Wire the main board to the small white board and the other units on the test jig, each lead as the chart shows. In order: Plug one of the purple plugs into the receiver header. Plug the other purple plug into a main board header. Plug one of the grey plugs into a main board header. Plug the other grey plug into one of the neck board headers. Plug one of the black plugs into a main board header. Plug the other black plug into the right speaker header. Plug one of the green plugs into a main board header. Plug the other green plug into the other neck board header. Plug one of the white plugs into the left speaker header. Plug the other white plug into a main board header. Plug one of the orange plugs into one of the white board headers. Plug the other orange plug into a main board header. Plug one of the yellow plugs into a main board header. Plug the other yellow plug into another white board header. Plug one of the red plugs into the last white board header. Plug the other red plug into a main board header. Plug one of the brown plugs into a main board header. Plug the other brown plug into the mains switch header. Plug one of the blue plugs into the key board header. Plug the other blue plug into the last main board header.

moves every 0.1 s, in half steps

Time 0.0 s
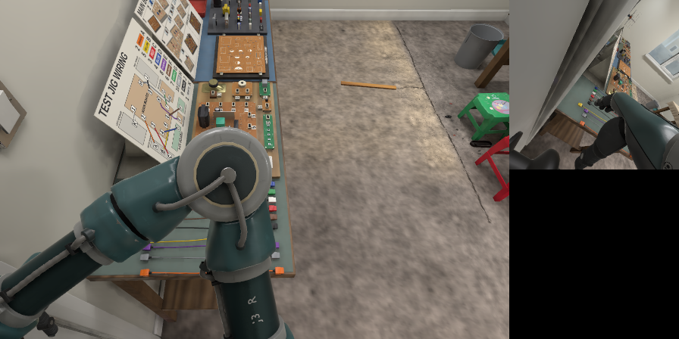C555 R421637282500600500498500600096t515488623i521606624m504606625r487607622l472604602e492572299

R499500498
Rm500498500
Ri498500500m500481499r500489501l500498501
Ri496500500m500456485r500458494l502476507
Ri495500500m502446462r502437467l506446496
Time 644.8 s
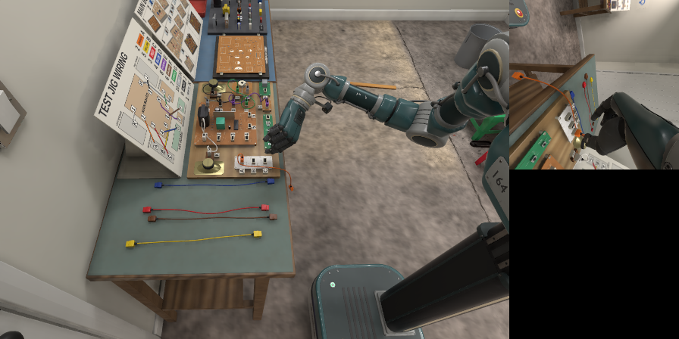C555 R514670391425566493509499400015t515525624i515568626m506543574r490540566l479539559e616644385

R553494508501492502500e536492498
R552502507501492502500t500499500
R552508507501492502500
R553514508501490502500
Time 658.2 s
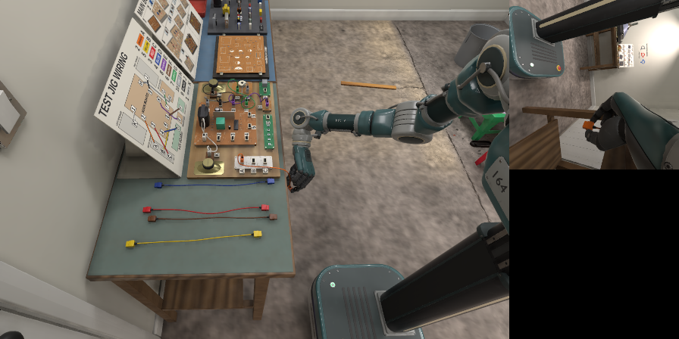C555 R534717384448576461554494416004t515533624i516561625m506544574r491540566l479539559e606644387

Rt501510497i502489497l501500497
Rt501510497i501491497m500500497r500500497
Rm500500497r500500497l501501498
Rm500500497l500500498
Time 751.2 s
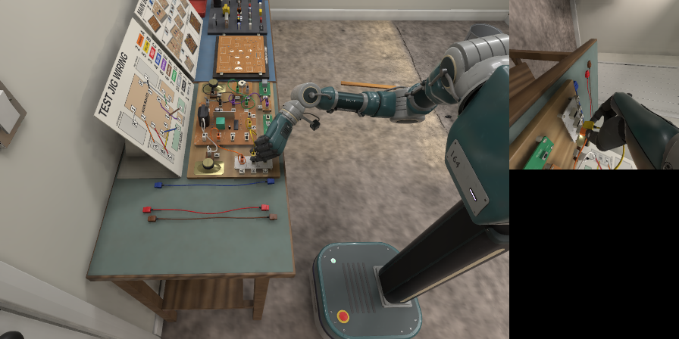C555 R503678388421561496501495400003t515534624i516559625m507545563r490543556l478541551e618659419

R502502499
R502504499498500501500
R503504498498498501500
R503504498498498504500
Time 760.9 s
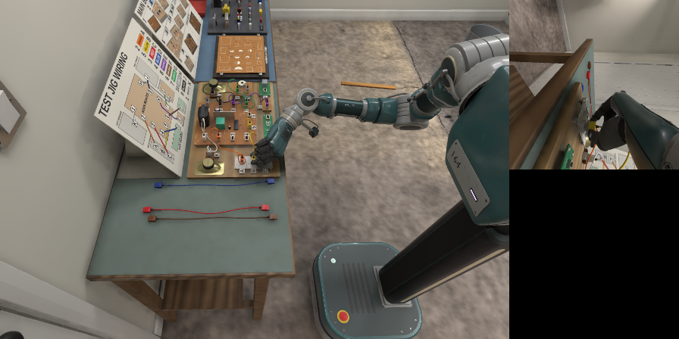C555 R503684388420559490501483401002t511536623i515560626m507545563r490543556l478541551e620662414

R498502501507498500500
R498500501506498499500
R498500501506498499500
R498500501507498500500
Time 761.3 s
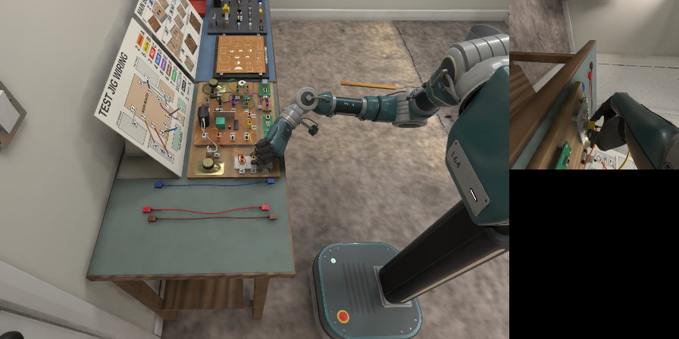C555 R503684388420559491502487401002t512535624i515561626m507545563r490543556l478541551e619661416

R500498500507498500500t503516495
hold
R498500501503500501500
hold
hold
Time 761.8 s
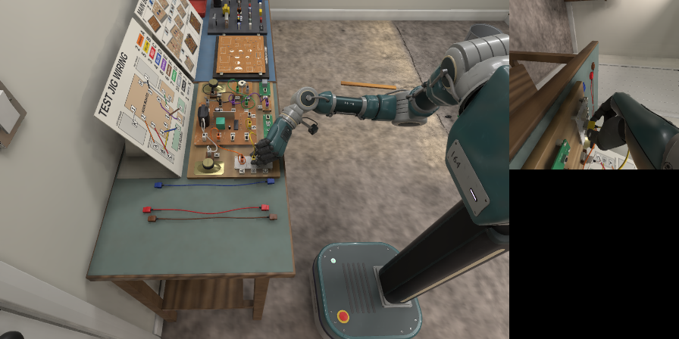C555 R503684388420559492503490401002t512535624i515560626m507545563r490543556l478541551e619661417

hold
hold
hold
R500498500t501516494i503480493
R500496500
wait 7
Rt500508498i502490497
Rt500501500i500499500
Rt500499500i500501500
Rt500499500i500501500
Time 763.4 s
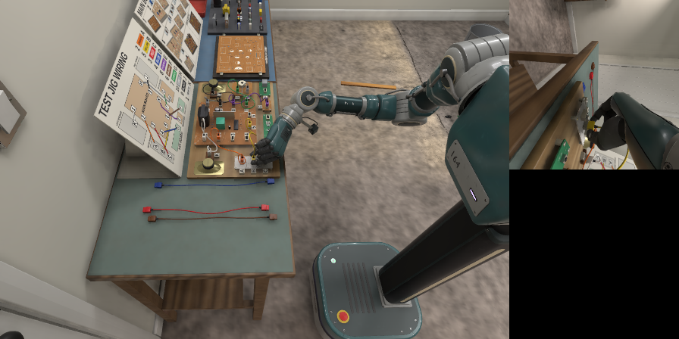C555 R503683388420560492503490401004t512534624i515562626m507545563r490543556l478541551e619660417

Rt500498500i500501500
Rt500497500i500502500
Rt500497500i499503499
hold
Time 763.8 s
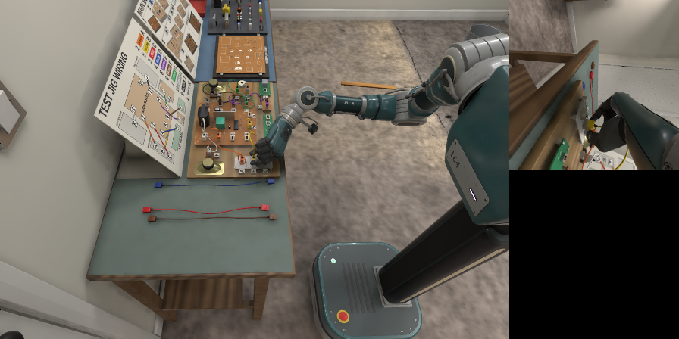C555 R503683389420559492503490401008t512531624i515565626m507545563r490543556l478541551e619660417

Rm500500502r500499502l500499502
Rt502499500i500499500m500499505r500499504
Rm500499504l500498505
Rt502499500m499499507r500499506
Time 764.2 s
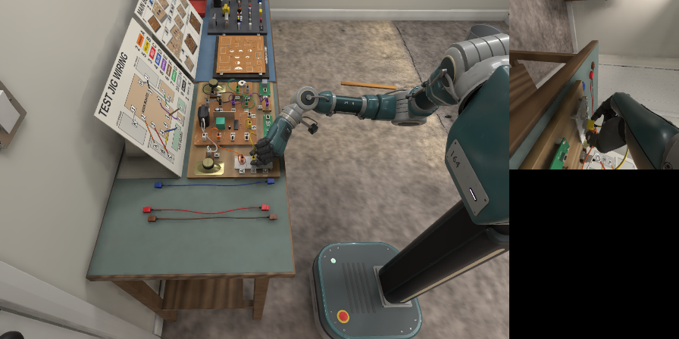C555 R503683389420559492503490401010t514530624i515566626m507544567r490542559l478540554e619660417

Rm499500504
Rm499501504r500499505l501500502
Rm500500502r500500502
R504496500t500499500m500500502r500500502l501500502
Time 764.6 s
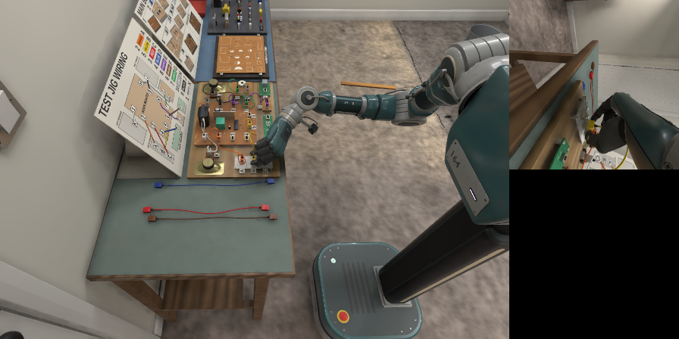C555 R503683389420559492503490401010t515530624i515565626m506544571r490540565l479539557e619660417

R509490499m500500502l500500502
R515484498m500500502
R521478497501500497500
R528474496501500495500
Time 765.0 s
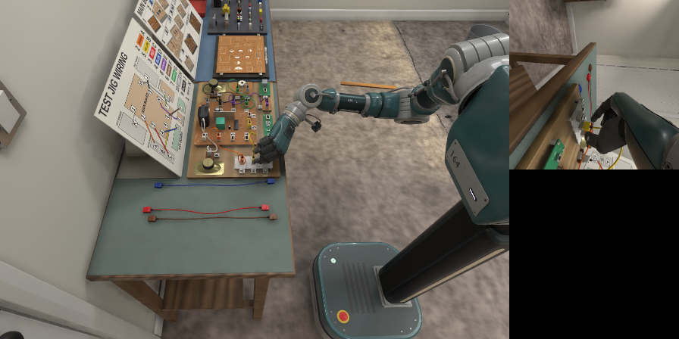C555 R506680389420560492503491400010t514529624i515565626m506543574r490540566l479539559e621659418

R534470494502500492500
R536470491504498486500
R536472486506498483500
R537476481508500477500
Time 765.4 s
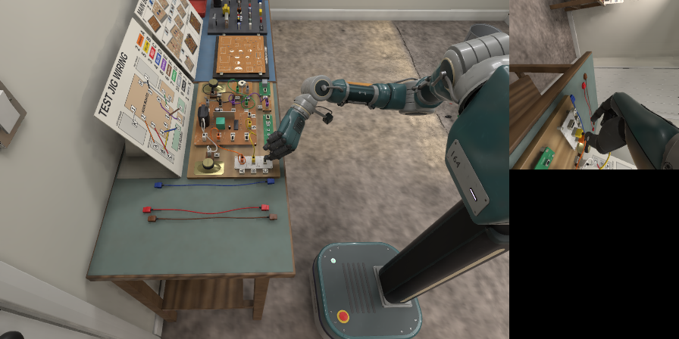C555 R514674387427568493503493400010t514529624i515565626m506543574r490540566l479539559e624654423

R537478476507500473500
R534480478507500473500
R528484481508500477500e480486521
R523488484505500481500
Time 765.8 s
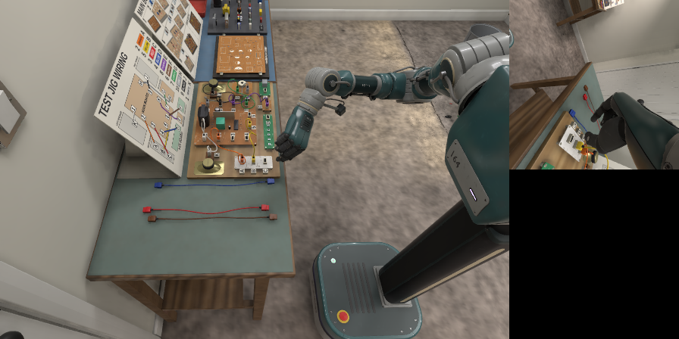C555 R521671383441581498502498400010t514529624i515565626m506543574r490540566l479539559e622650429

R518490487504500486500
R509492492502500492500
R504496495
hold
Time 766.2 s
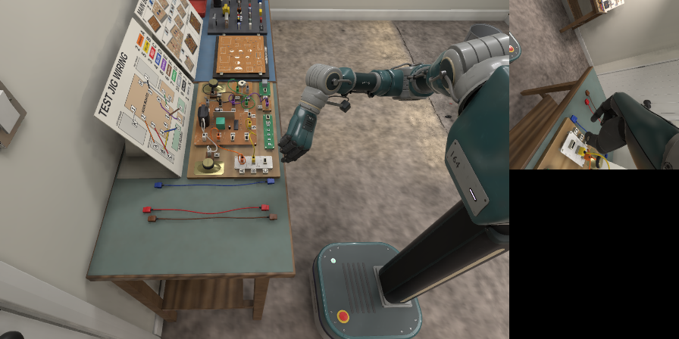C555 R524670381447585499501500400010t514529624i515565626m506543574r490540566l479539559e619649431

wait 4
R501500497
hold
hold
R501498497
R501490497e500490500
R501474497e500474500
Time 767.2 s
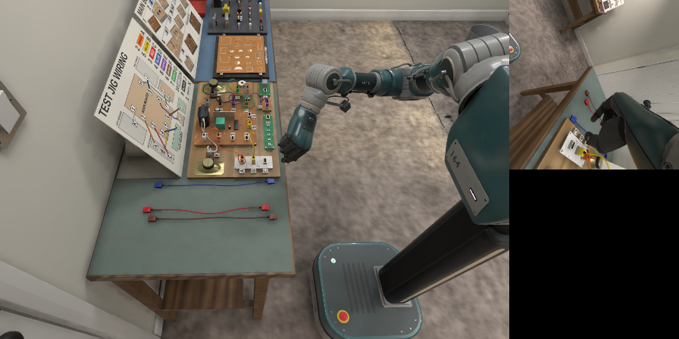C555 R524669381447585499501500400010t514529624i515565626m506543574r490540566l479539559e619648431

R501460497e498460501
R503450498e498456504
R503452498e498458504
R502460499e500462500
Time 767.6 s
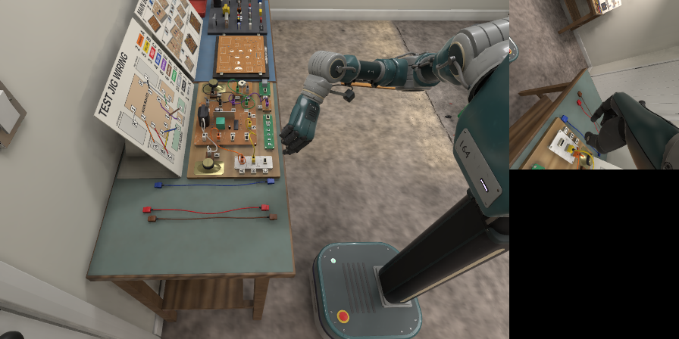C555 R524659381447585499502500400010t514529624i515565626m506543574r490540566l479539559e619640432

R499464498e501462497
R501462497e501460497
R501464497e502460499
R502474499e505464497
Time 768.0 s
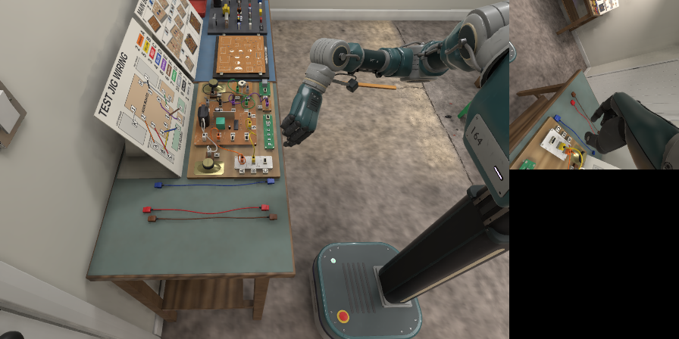C555 R524651381447585499501500400010t514529624i515565626m506543574r490540566l479539559e619631432

hold
R502498496
hold
hold
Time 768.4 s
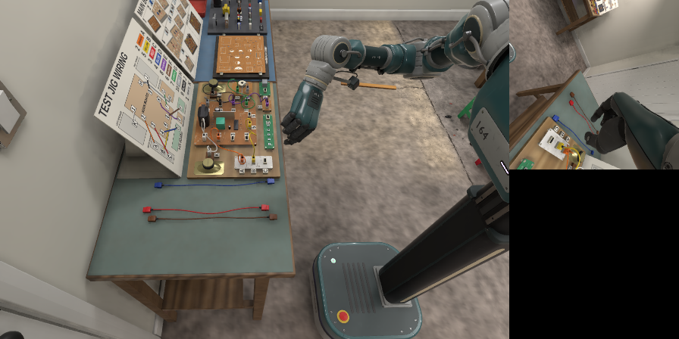C555 R524650381447585499501500400010t514529624i515565626m506543574r490540566l479539559e619629431

hold
B500502500
B502512500
B505527500
B507541500
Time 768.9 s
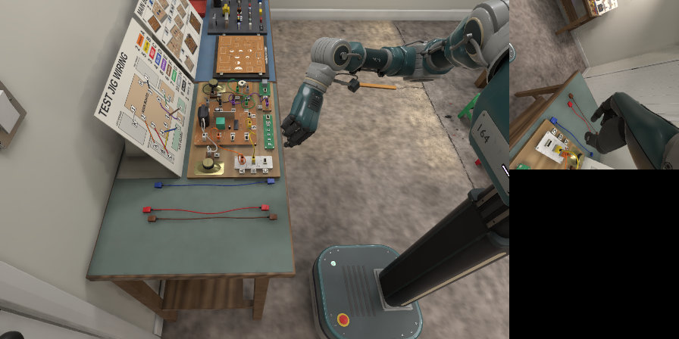C555 R523650377447585499501499400010t514529624i515565626m506543574r490540566l479539559e618629426

R498498489 B508546500
B507542499
B505529499
B502512500
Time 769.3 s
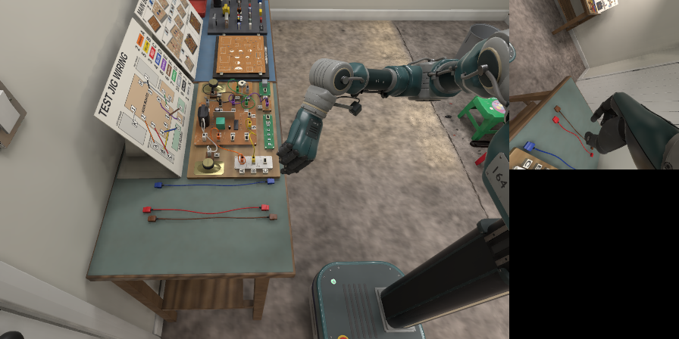C555 R520649357447585500501501400010t514529624i515565626m506543574r490540566l479539559e616629408

hold
hold
hold
hold
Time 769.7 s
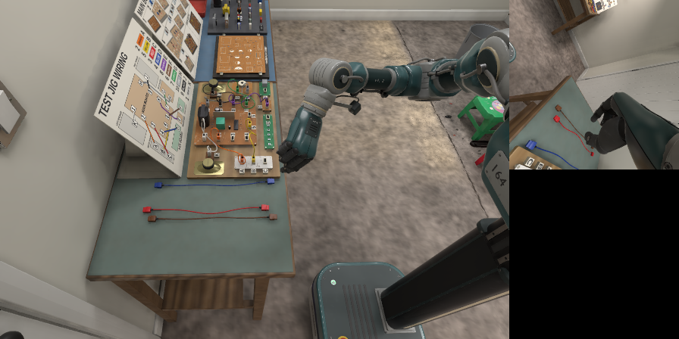C555 R520650360447585499501500400010t514529624i515565626m506543574r490540566l479539559e616629408

hold
hold
hold
hold
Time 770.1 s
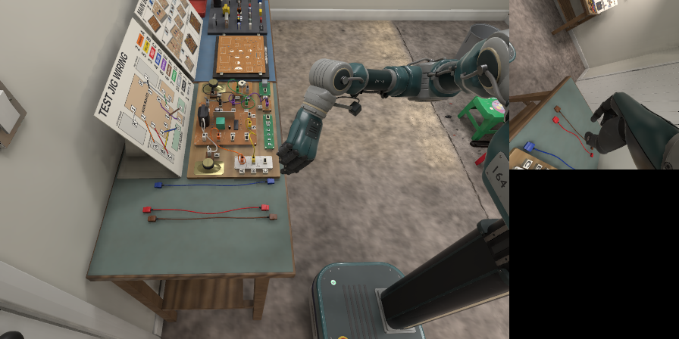C555 R520650358447585499501500400010t514529624i515565626m506543574r490540566l479539559e616629408

R501502497500500496500
R498504497501500490500
R495508496501500486500
R494510494501502481500
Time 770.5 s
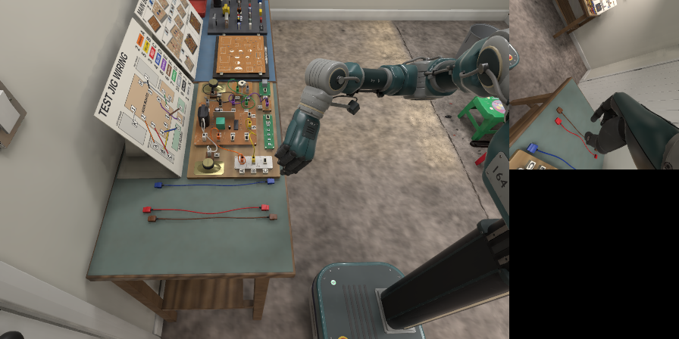C555 R520651358453588500501500400010t514529624i515565626m506543574r490540566l479539559e612628409

R495512491499502475500
R493516492499500470500
R492516493501500469500
R493516492501502469500
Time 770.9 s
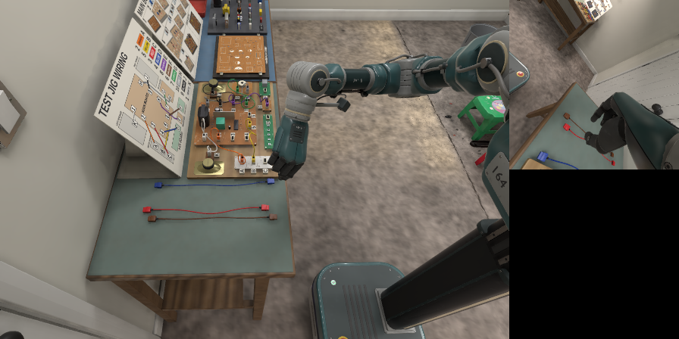C555 R519655357472596500501500400010t514529624i515565626m506543574r490540566l479539559e601628411

R493516492501502469500
R493518492500500468500
R492518493498500469500
R492518493499502470500
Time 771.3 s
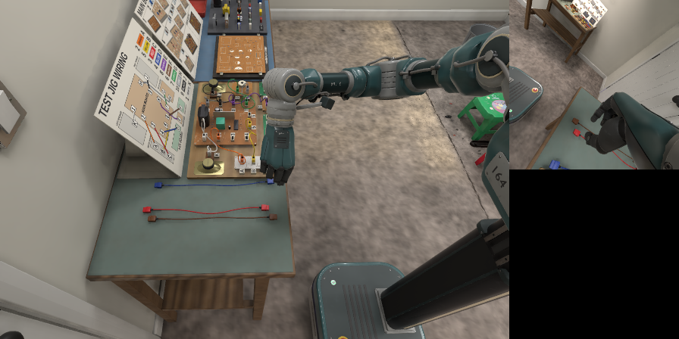C555 R518659356496600499500499400010t514529624i515565626m506543574r490540566l479539559e590628409

R492518493501502469500
R492518493501500469500
R491520492501500469500
R491524492501502469500
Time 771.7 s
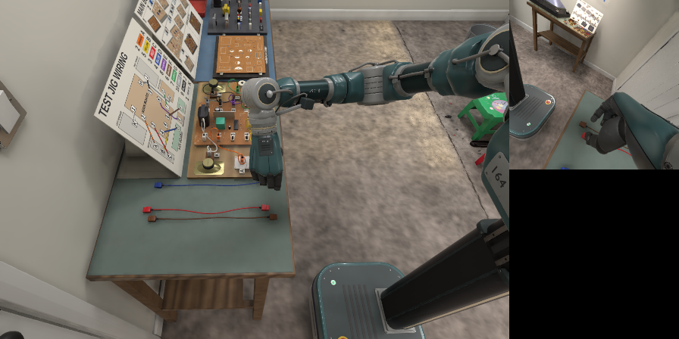C555 R516663355519598500499500400010t514529624i515565626m506543574r490540566l479539559e579629404

R488528491501502469500
R484532488499502470500
R480536489499502470500e445494472
R475542489500502472500
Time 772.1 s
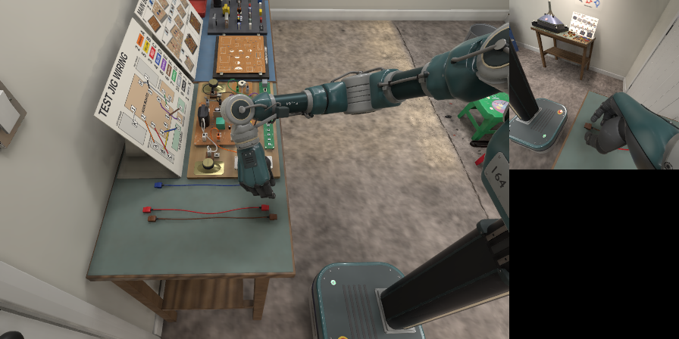C555 R513670353542591498498499400010t514529624i515565626m506543574r490540566l479539559e569630398

R475548489501502474500
R480552489501500478500
R483544491500500484500
R489536493500500488500
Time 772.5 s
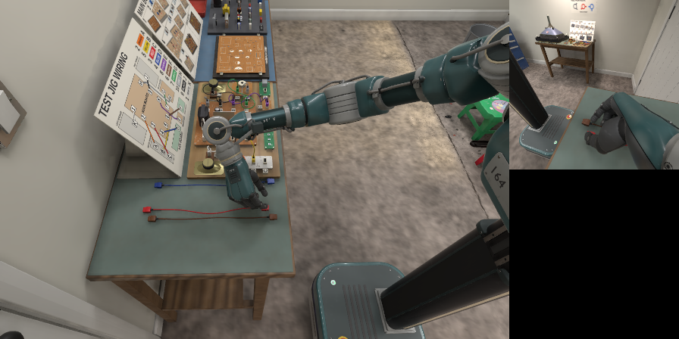C555 R509681351557582498497500400010t514529624i515565626m506543574r490540566l479539559e558629388

R495528496501500495500
R499520498501500497500
hold
R502502499
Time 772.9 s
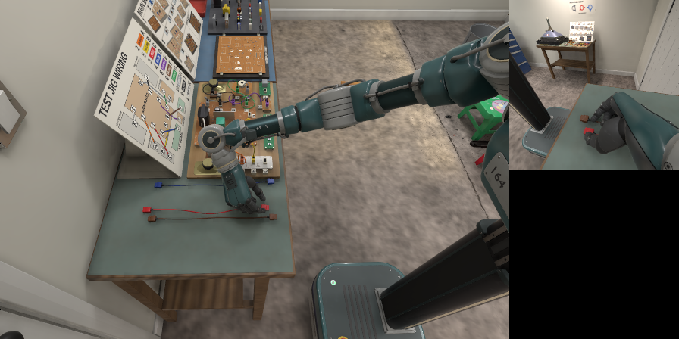C555 R508685350561579498497500400010t514529624i515565626m506543574r490540566l479539559e554629384

hold
hold
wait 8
R504502500
R506506499
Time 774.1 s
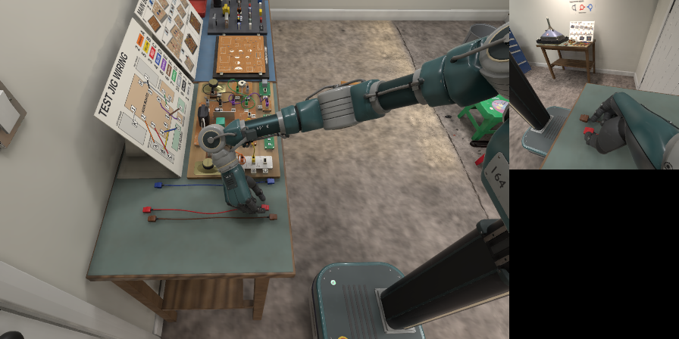C555 R508686351560580498497500400010t514529624i515565626m506543574r490540566l479539559e555629385

R506506499
R503506498
R503506498
R503506498
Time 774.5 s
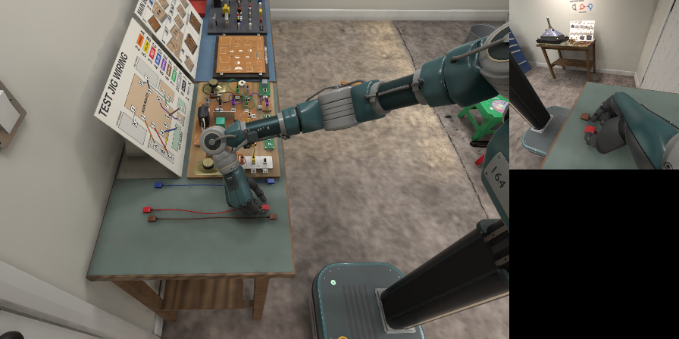C555 R509687351560580498497500400010t514529624i515565626m506543574r490540566l479539559e555630384

R503506498
R502506496
R502506496
R502506499
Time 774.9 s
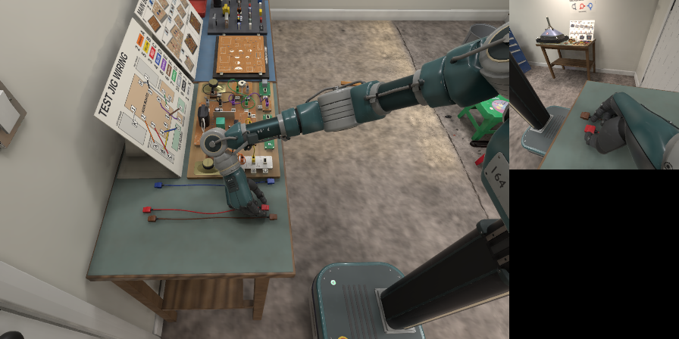C555 R509689350560580498497500400010t514529624i515565626m506543574r490540566l479539559e555630384

R502506499
R502504499
hold
hold
Rt500502501i500496500
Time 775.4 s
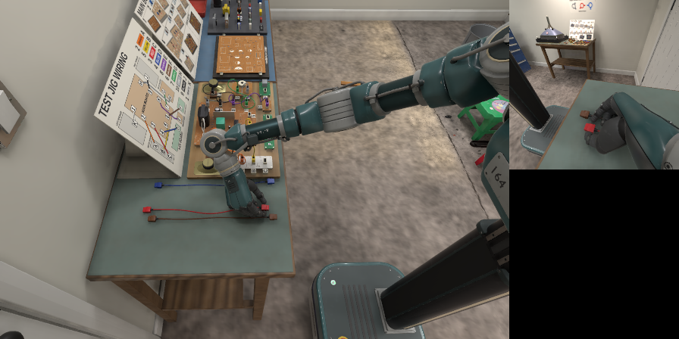C555 R509690351560580498497500400010t515529624i515565626m506543574r490540566l479539559e554630383

Rt501504500i501494500
Rt500505500i501494500
Rt500506500i501493500
Rt500502499i500497499
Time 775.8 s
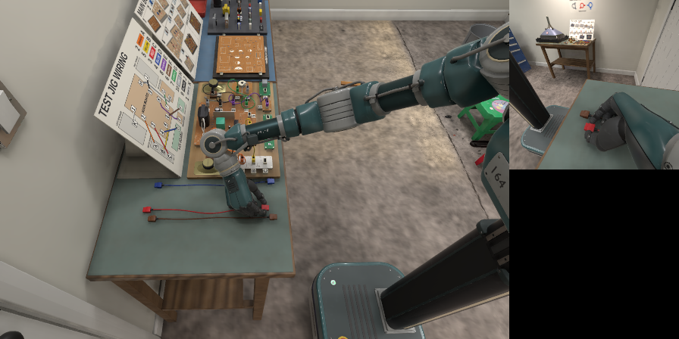C555 R509690351560580498497500400005t515532625i516560626m506543574r490540566l479539559e554630383

Rt500506498i501493497m500500499r500500499l500500499
Rt501510497i502490496m500500497r500500497l501500497
Rt501507498i501495498
Rt500506498i500496499m500500497r500500497l501500497
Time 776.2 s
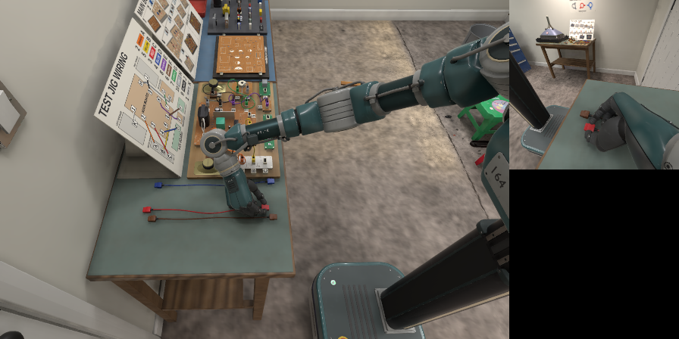C555 R509690351560580498497500400004t515532624i516558625m506543572r490540564l479539557e554630383

Rm500500497r500500497
Rm500500497l500501498
Rm500500497r500501498
hold
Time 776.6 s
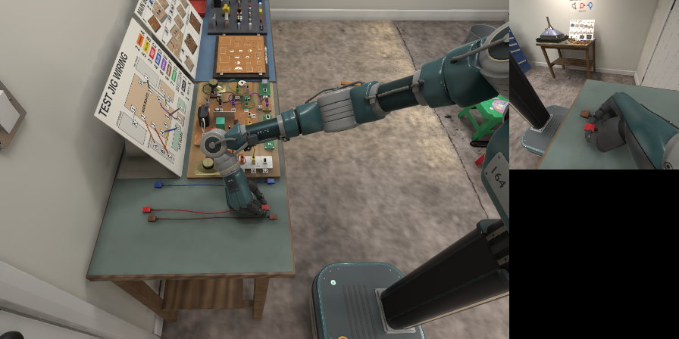C555 R509690351560580498497500400004t515532624i516559626m506544568r490541561l479540554e554630383

hold
R503494498
R504488500
R510484501
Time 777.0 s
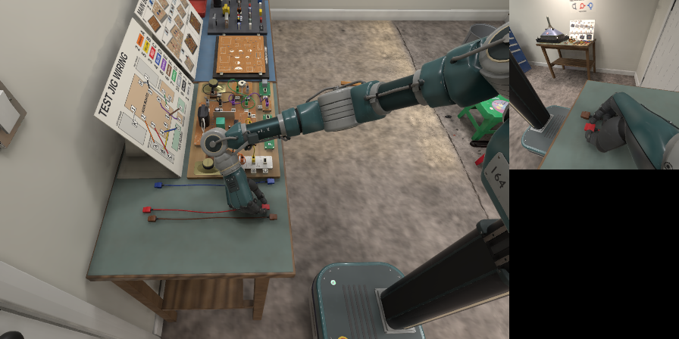C555 R509689351560580498497500400004t515532624i516559626m506544567r490541560l479540554e555630384

R515486503501500502500
R522492506
R527496507499498503500
R530500508
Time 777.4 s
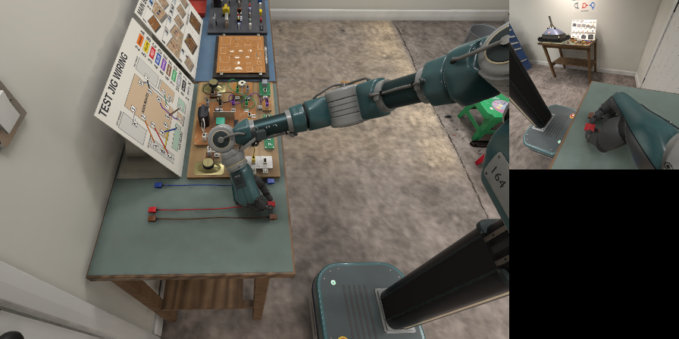C555 R514687352559581499498500400004t515532624i516559626m506544567r490541560l479540554e560631388

R530500508500498500500
R530500508500498500500
R530498508
R530500508500498500500
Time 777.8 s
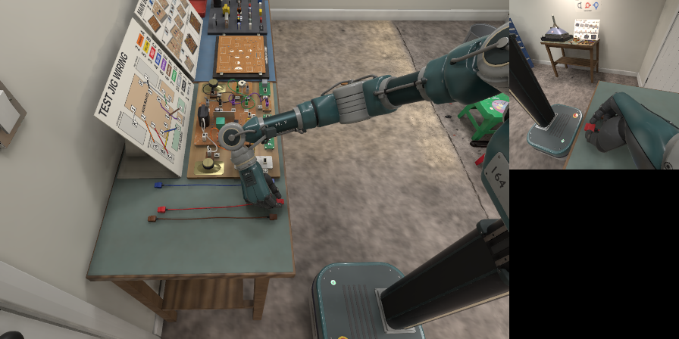C555 R520688355559581499499500400004t515532624i516559626m506544567r490541560l479540554e566632393

R528500509501498502500
R528500509501498502500
R531500510499498503500t501505499
R529502506500498504500
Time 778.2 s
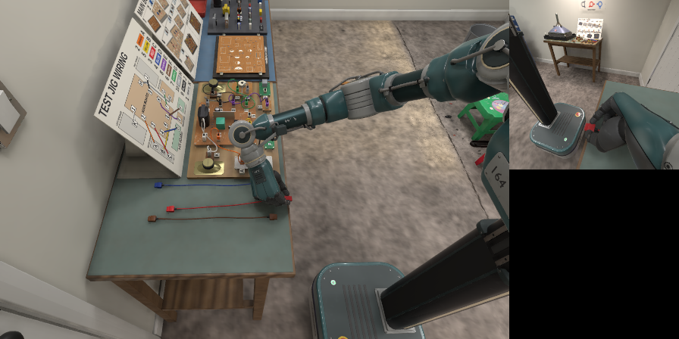C555 R526688357557582500501500400004t515532624i516559626m506544567r490541560l479540554e571632397

R526506506500498507500
R527510503500500512500e536506514
R526512501501500513500
R522512499500500512500
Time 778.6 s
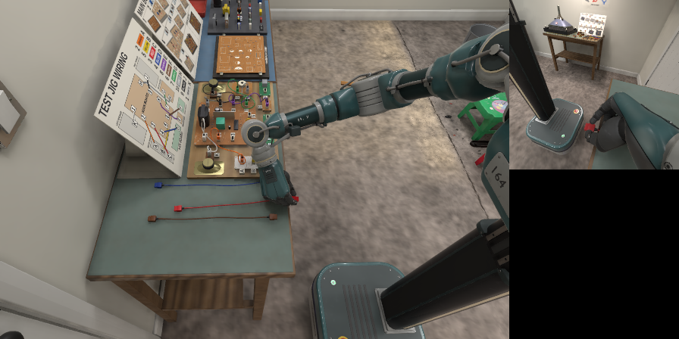C555 R531690358550587501501500400004t515532624i516559626m506544567r490541560l479540554e579633400

R514508496499500510500
R508504498
hold
hold
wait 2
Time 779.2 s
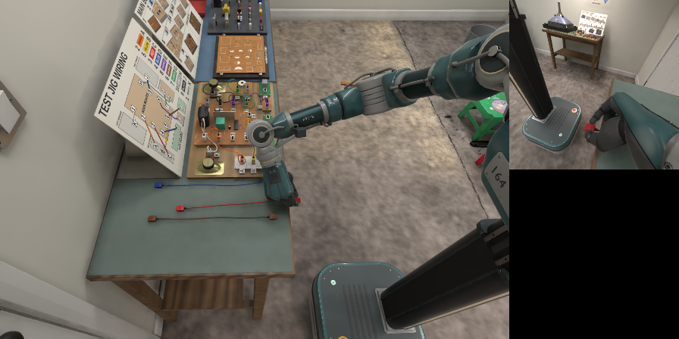C555 R532692358547588501501500400004t515532624i516559626m506544567r490541560l479540554e582633402

R502498499501500502500t501502499i501497499
Rt499500500i500499500
Rt500499500i500501500
Rt500499500i500502500
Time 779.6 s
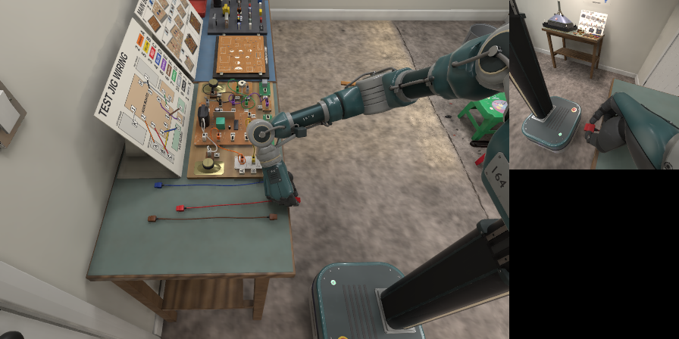C555 R532691358546589501501500400006t515530624i516560626m506544567r490541560l479540554e582633402

Rt500498500i499503500
Rt500497500i499503500
Rt500496500i499507500m500500502r500500502l500500502
Ri500505500m500501503l500499503
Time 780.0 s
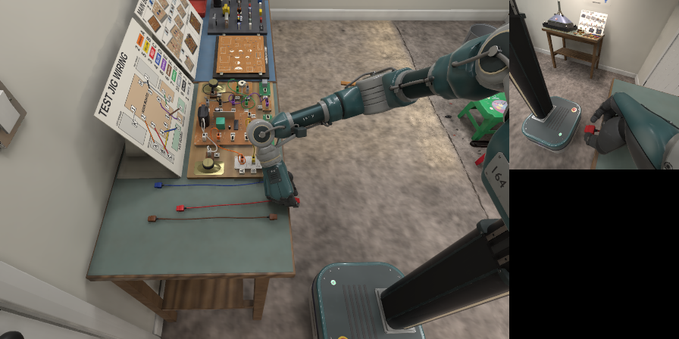C555 R532691358547589501501500400013t515527624i515565626m507544568r490541561l479540555e582633402

Rm500501504r500500503l500499504
hold
Rm500500502r500500502
Rm500500502r500500502l500500501
